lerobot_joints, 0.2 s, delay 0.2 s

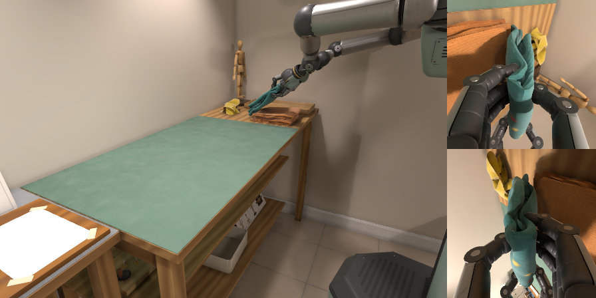R joints 76 52 -91 88 -24 -8 -82, 748 -208 983, 68 43 -60, -61 -13 -78, 9, tips 0 -13 145, 23 13 147, 0 14 145, -23 14 148. L joints 87 4 -104 78 -46 -47 -24, 722 -89 983, 79 -12 -60, 61 13 78, 5, tips 0 13 145, 23 -12 147, 0 -11 144, -23 -13 147. Torso joints 776. Base. Camera 8 1109 1207, 62 -70 -36, -75 -66 -1
{"right_j1.pos": 76.0, "right_j2.pos": 52.0, "right_j3.pos": -90.6, "right_j4.pos": 88.5, "right_j5.pos": -24.3, "right_j6.pos": -7.8, "right_j7.pos": -82.4, "right_grip.pos": 7, "right_thumb_x.pos": 0.0, "right_thumb_y.pos": -12.9, "right_thumb_z.pos": 144.8, "right_index_x.pos": 23.0, "right_index_y.pos": 12.8, "right_index_z.pos": 147.3, "right_middle_x.pos": 0.0, "right_middle_y.pos": 14.0, "right_middle_z.pos": 145.0, "right_ring_x.pos": -23.0, "right_ring_y.pos": 14.0, "right_ring_z.pos": 147.7, "left_j1.pos": 86.8, "left_j2.pos": 4.0, "left_j3.pos": -104.0, "left_j4.pos": 77.7, "left_j5.pos": -46.4, "left_j6.pos": -47.1, "left_j7.pos": -24.4, "left_grip.pos": 4, "left_thumb_x.pos": 0.0, "left_thumb_y.pos": 12.5, "left_thumb_z.pos": 145.1, "left_index_x.pos": 23.0, "left_index_y.pos": -12.1, "left_index_z.pos": 146.6, "left_middle_x.pos": 0.0, "left_middle_y.pos": -10.6, "left_middle_z.pos": 144.1, "left_ring_x.pos": -23.0, "left_ring_y.pos": -13.2, "left_ring_z.pos": 147.1, "t1.pos": 776.2, "forward.pos": 0.0, "left.pos": 0.0, "turn_left.pos": 0.0}

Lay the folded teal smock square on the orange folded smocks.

{"right_j1.pos": 74.6, "right_j2.pos": 53.6, "right_j3.pos": -90.7, "right_j4.pos": 90.6, "right_j5.pos": -22.2, "right_j6.pos": -8.6, "right_j7.pos": -83.2, "right_grip.pos": 0, "right_thumb_x.pos": 0.0, "right_thumb_y.pos": 3.7, "right_thumb_z.pos": 136.9, "right_index_x.pos": 23.0, "right_index_y.pos": 10.8, "right_index_z.pos": 146.3, "right_middle_x.pos": 0.0, "right_middle_y.pos": -1.6, "right_middle_z.pos": 139.3, "right_ring_x.pos": -23.0, "right_ring_y.pos": 10.8, "right_ring_z.pos": 146.5, "left_j1.pos": 86.0, "left_j2.pos": 3.9, "left_j3.pos": -104.5, "left_j4.pos": 79.3, "left_j5.pos": -46.2, "left_j6.pos": -49.4, "left_j7.pos": -23.5, "left_grip.pos": 0, "left_thumb_x.pos": 0.0, "left_thumb_y.pos": -3.7, "left_thumb_z.pos": 137.3, "left_index_x.pos": 23.0, "left_index_y.pos": -10.5, "left_index_z.pos": 145.4, "left_middle_x.pos": 0.0, "left_middle_y.pos": 2.1, "left_middle_z.pos": 139.2, "left_ring_x.pos": -23.0, "left_ring_y.pos": -11.2, "left_ring_z.pos": 147.2, "t1.pos": 776.3, "forward.pos": 0.0, "left.pos": -0.1, "turn_left.pos": 0.0}
